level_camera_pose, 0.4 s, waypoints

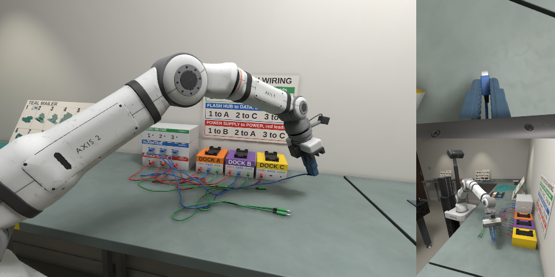R 348 229 662, 45 89 12, 26 0 -96, 11. Base. Camera 324, 1 20 98, 100 -4 0
R587557415545589512526500404011 B500500500

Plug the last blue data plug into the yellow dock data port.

R571554428533589532570500428000
